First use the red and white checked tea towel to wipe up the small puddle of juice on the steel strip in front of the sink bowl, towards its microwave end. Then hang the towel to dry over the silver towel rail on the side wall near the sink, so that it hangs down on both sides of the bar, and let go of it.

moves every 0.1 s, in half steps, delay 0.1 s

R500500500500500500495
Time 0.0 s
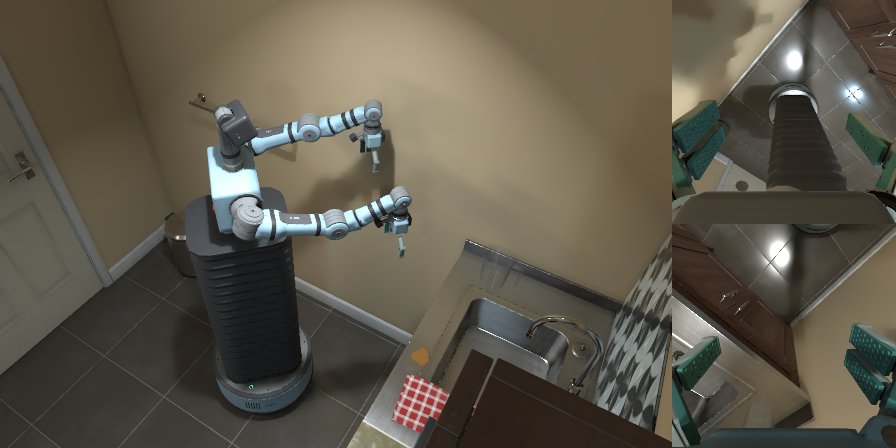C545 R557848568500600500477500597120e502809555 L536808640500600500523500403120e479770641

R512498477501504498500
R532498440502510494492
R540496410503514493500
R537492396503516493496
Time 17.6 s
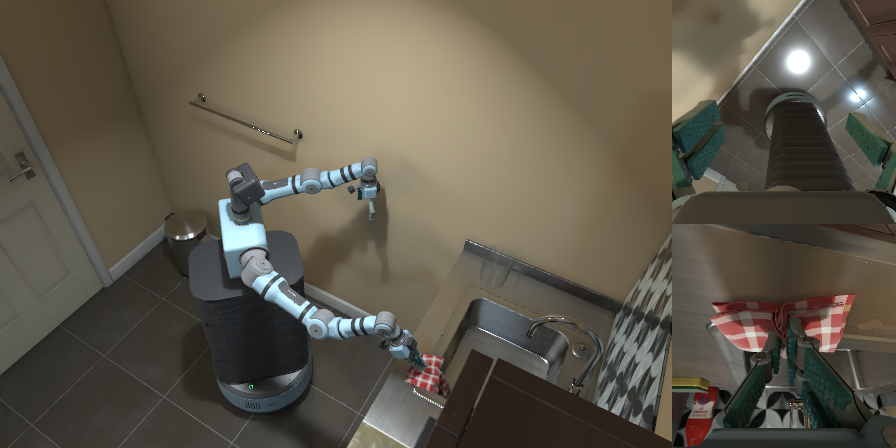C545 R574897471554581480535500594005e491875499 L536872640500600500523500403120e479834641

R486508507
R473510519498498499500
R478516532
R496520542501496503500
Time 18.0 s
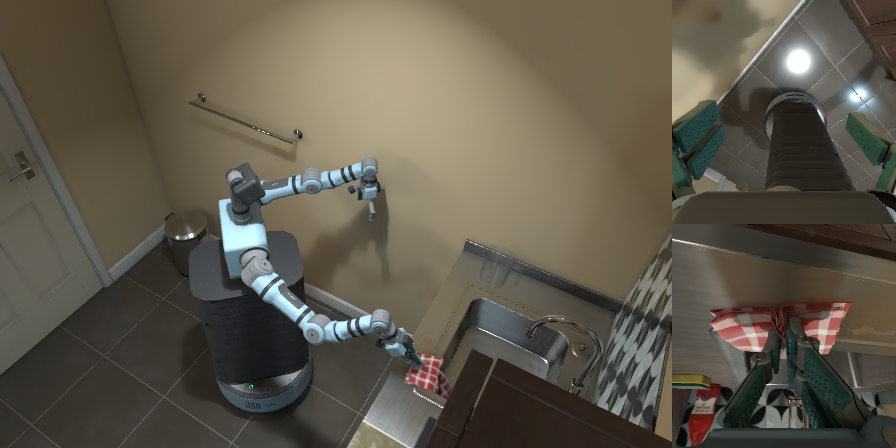C545 R571897474556580478535501594005e487879496 L536872640500600500523500403120e479834641

R511520550
R521520559
R532518563
R539516568
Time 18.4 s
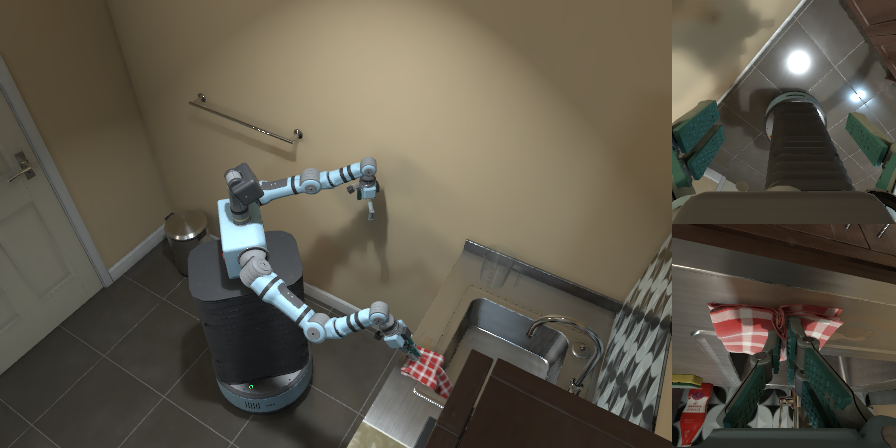C545 R571897483556580478534502594005e488882500 L535872640501600500523500403120e479834641

R541514567502498501500
R539512566
R538510564
R537508561 L505502498
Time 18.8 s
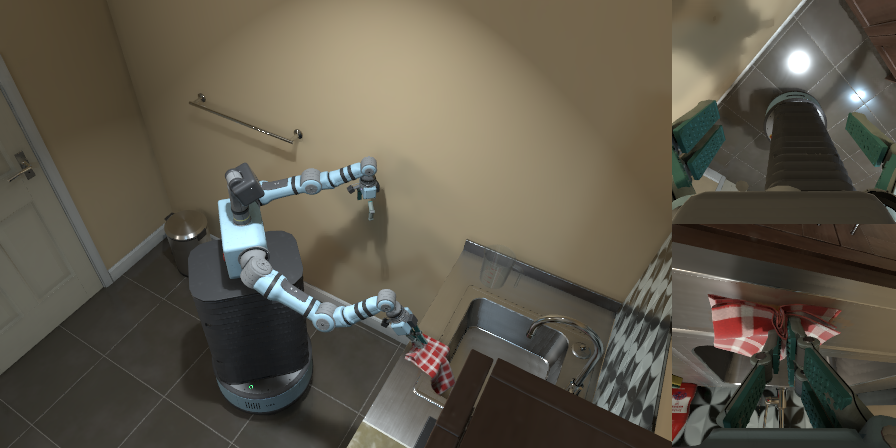C545 R578897496556580479534502594005e495882511 L536872640500600500523500403120e479835641

R537506552
R537504542
R530502528
R521500511
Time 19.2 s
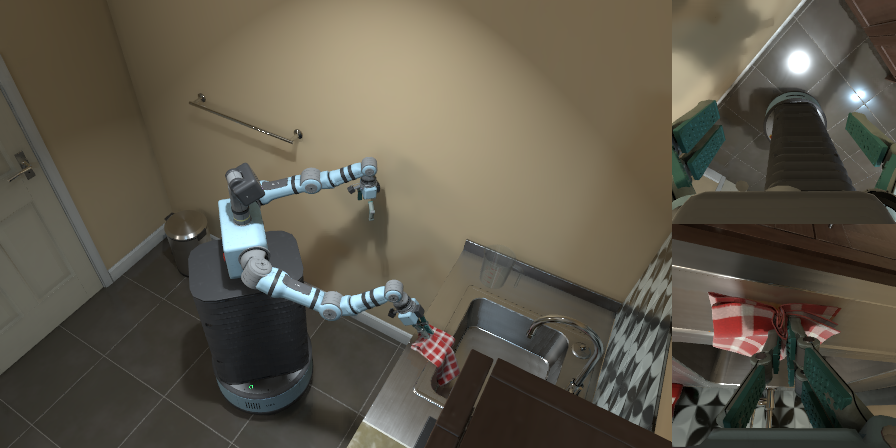C545 R585897505555581479534501594005e500878520 L536872640500600500523500403120e479833641

R510498491
R500498474 L500500500
R489498459
R478500449
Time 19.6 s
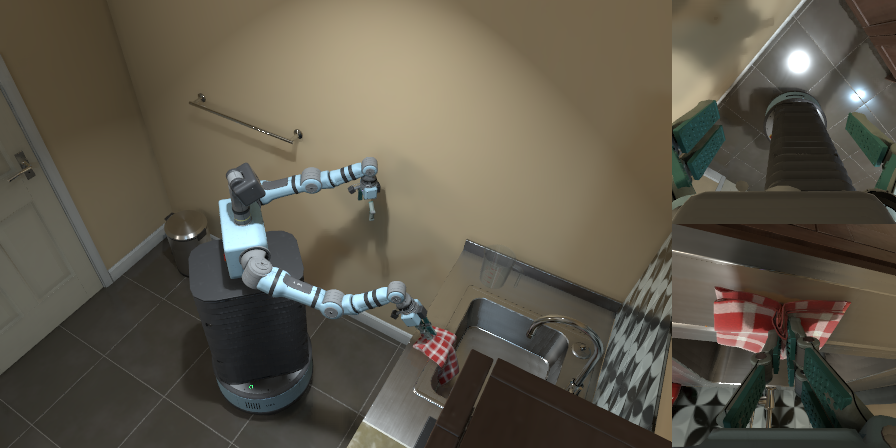C545 R587896502556581480533501594005e501876520 L536872640500600500523500403120e479833641

R472500443
R468504441
R465504440
R466504442
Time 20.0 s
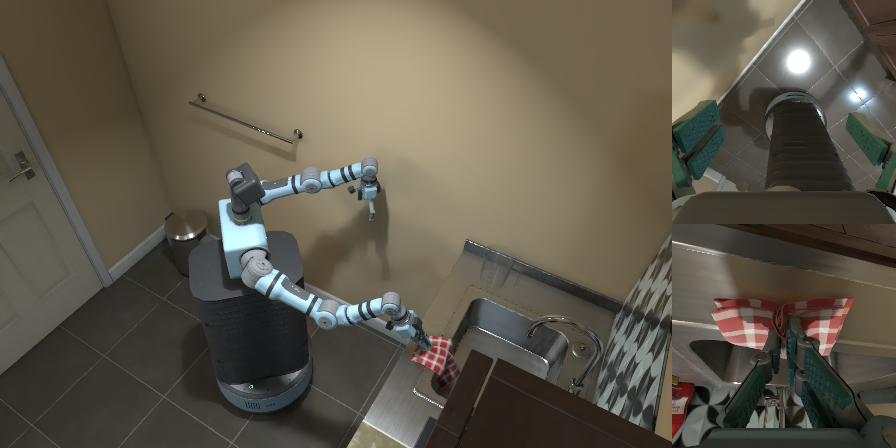C545 R581896490556580480533500594005e496878511 L536872640500600500523500403120e479833641

R472506443
R479506446
R489506459
R497506471
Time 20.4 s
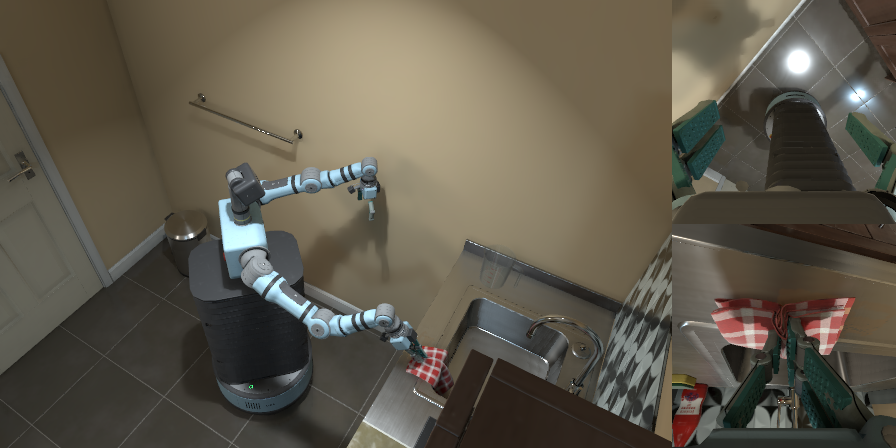C545 R575897479556580480533500594005e491879502 L536872640500600500523500403120e479833641

R501504483
hold
hold
hold
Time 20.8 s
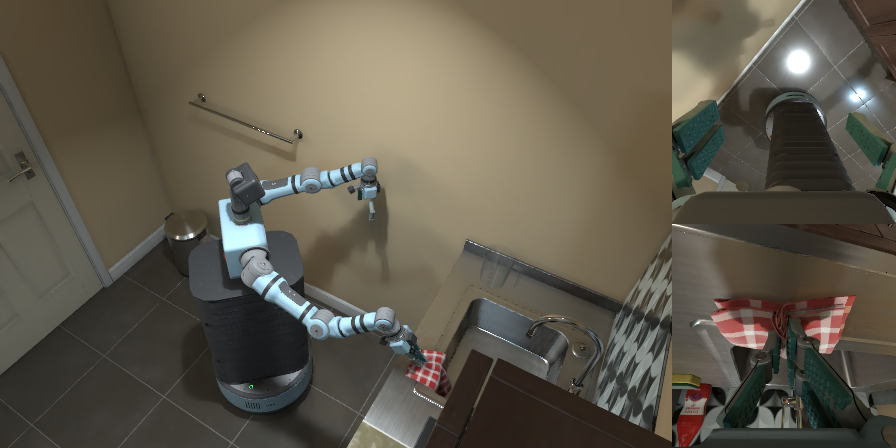C545 R575897476556580480533501594005e491877500 L536872640500600500523500403120e479833641

hold
hold
hold
hold
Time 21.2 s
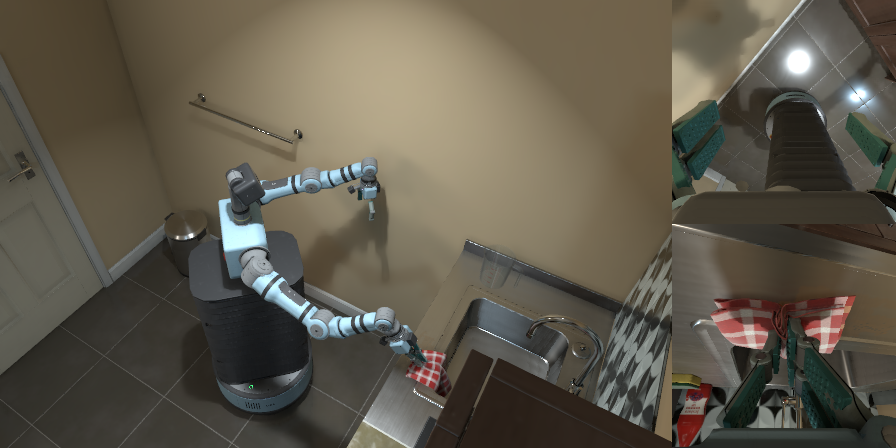C545 R575897476556580480533501594005e491877500 L536872640500600500523500403120e479833641

R506506500
R516506509501500498500
R526504520
R533502536
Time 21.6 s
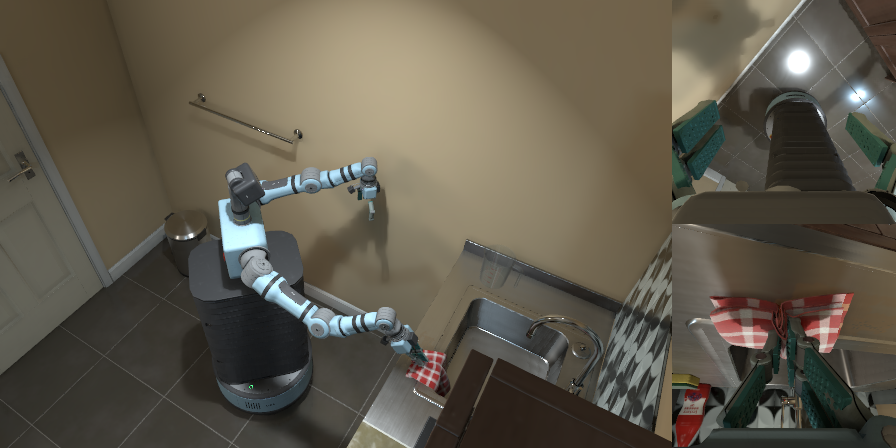C545 R576897477556580480533500594005e491877501 L536872640500600500523500403120e479833641

R536500550
R537498561 L502502501
R536498565
R533498566
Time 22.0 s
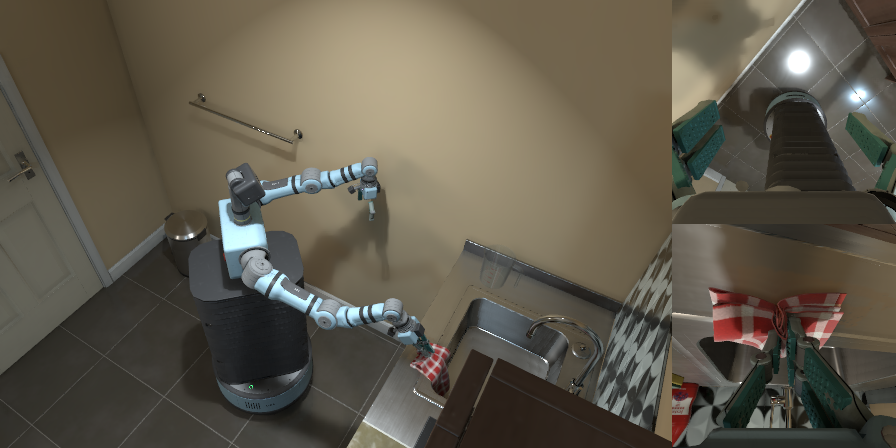C545 R583896487556580480533500594005e497875509 L536872640500600500523500403120e479833641

R528498562
R522498557
R513500551
R503502538
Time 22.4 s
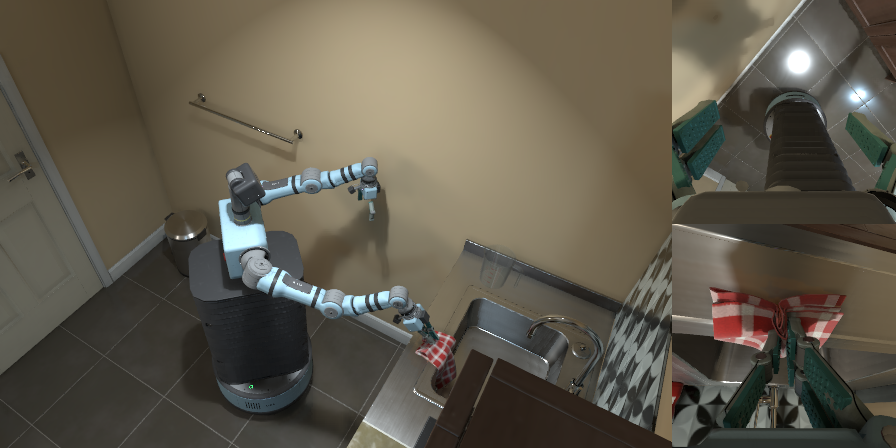C545 R589896499556580480534500594005e501873519 L536872640500600500523500403120e479833641

R493502521500498500500
R481502503
R471504486
R466506468
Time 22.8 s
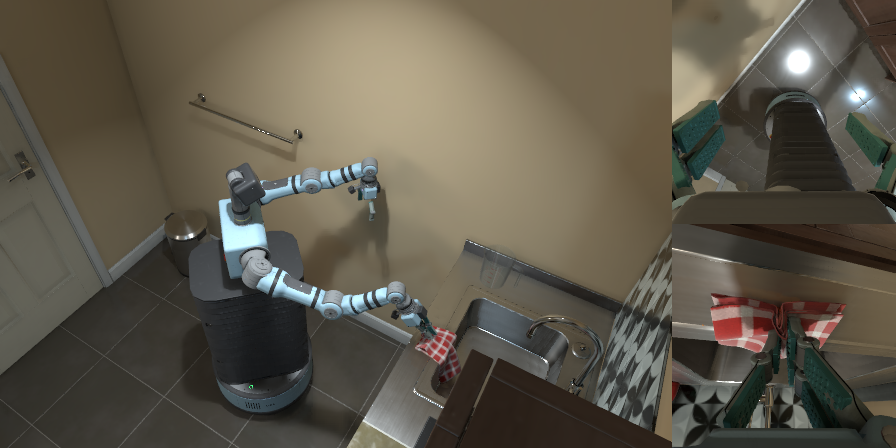C545 R587896503557579480533500594005e500876520 L536872640500600500523500403120e479833641

R465508455
R464510441
R465512433
R464512431 L501500498
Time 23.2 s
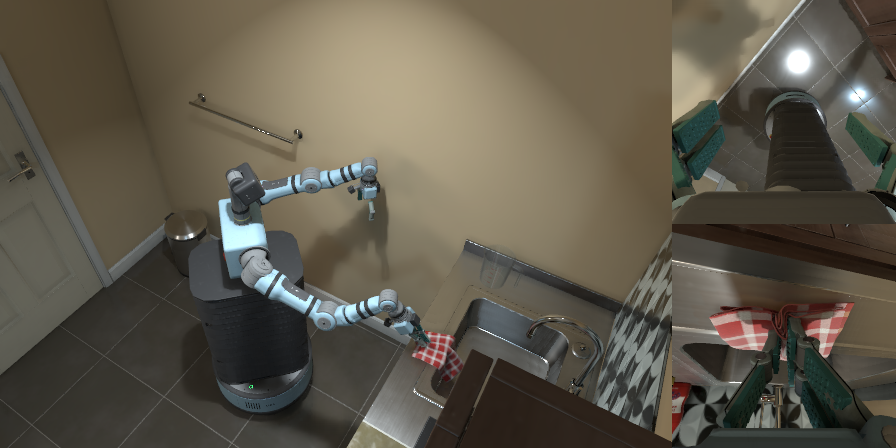C545 R580897494558579481532499595005e495881512 L536872640500600500523500403120e479833641

R462514430
R464514431
R464516431
R462516430
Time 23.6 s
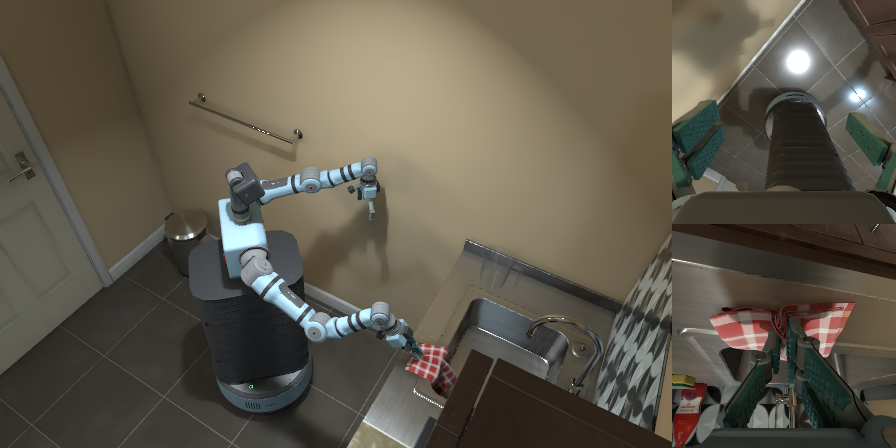C545 R572897481558579481532499595005e488882500 L536872640500600500523500403120e479833641

R461518427
R461518427
R461518427
R463520428
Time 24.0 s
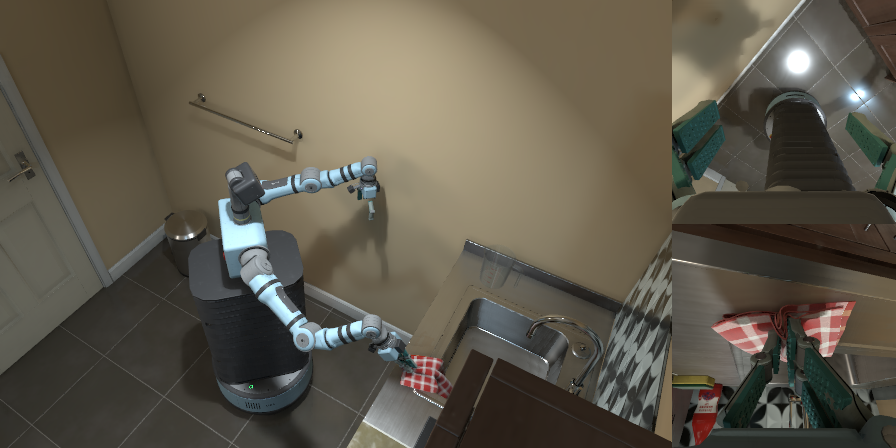C545 R565897469558579481532499595005e480880488 L536872641500600500523499403120e479833641

R467520434
R480520459
hold
hold
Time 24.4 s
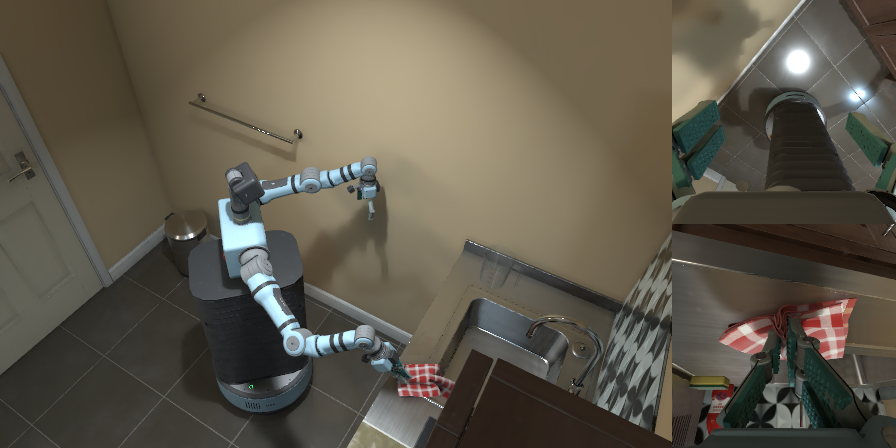C545 R559897460558579481532499595005e472876481 L536872641500600500523499403120e479833641

hold
hold
R499520487
hold
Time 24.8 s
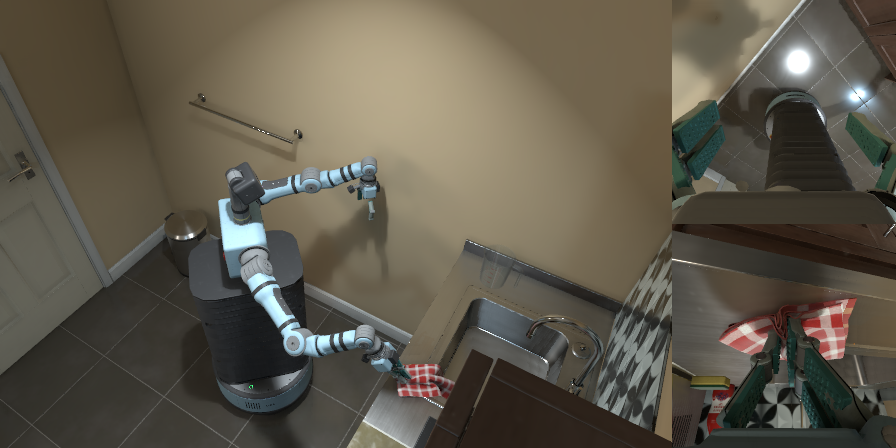C545 R559897460558579481532499595005e472876481 L536872641500600500523500403120e479833641

hold
hold
R496484509512504503500 L516510477491492496500e497494501
R492448529527508503500 L527518461482482492496e506518502
